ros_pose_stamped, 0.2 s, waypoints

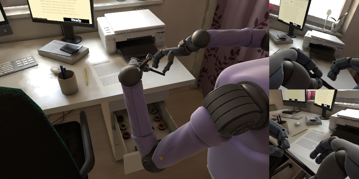R 539 248 486, -23 55 -80, 95 32 -6, 42, tips 16 11 106, 26 68 107, 7 68 107. L 517 323 513, 30 -77 -56, -93 -35 -2, 0, tips 17 -30 105, 26 -45 107, 7 -45 107. Camera -137 574 977, 73 -23 -64, -30 -95 0
right_pose: {position: {x: 0.5386, y: 0.2480, z: 0.4857}, orientation: {x: -0.560, y: -0.766, z: -0.162, w: 0.271}}
right_gripper: {position: 0.0416}
right_thumb: {thumb_x: 0.0165, thumb_y: 0.0112, thumb_z: 0.1056}
right_index: {index_x: 0.0263, index_y: 0.0684, index_z: 0.1068}
right_middle: {middle_x: 0.0072, middle_y: 0.0684, middle_z: 0.1068}
left_pose: {position: {x: 0.5166, y: 0.3229, z: 0.5129}, orientation: {x: 0.725, y: -0.506, z: 0.390, w: 0.258}}
left_gripper: {position: 0.0000}
left_thumb: {thumb_x: 0.0169, thumb_y: -0.0300, thumb_z: 0.1053}
left_index: {index_x: 0.0263, index_y: -0.0451, index_z: 0.1067}
left_middle: {middle_x: 0.0072, middle_y: -0.0451, middle_z: 0.1067}

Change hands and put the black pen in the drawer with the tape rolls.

right_pose: {position: {x: 0.5339, y: 0.2561, z: 0.4747}, orientation: {x: -0.560, y: -0.766, z: -0.162, w: 0.271}}
right_gripper: {position: 0.0320}
right_thumb: {thumb_x: 0.0165, thumb_y: 0.0171, thumb_z: 0.1055}
right_index: {index_x: 0.0263, index_y: 0.0631, index_z: 0.1068}
right_middle: {middle_x: 0.0072, middle_y: 0.0631, middle_z: 0.1068}
left_pose: {position: {x: 0.5164, y: 0.3229, z: 0.5130}, orientation: {x: 0.725, y: -0.506, z: 0.390, w: 0.258}}
left_thumb: {thumb_x: 0.0172, thumb_y: -0.0368, thumb_z: 0.1035}
left_index: {index_x: 0.0263, index_y: -0.0399, index_z: 0.1046}
left_middle: {middle_x: 0.0072, middle_y: -0.0429, middle_z: 0.1056}
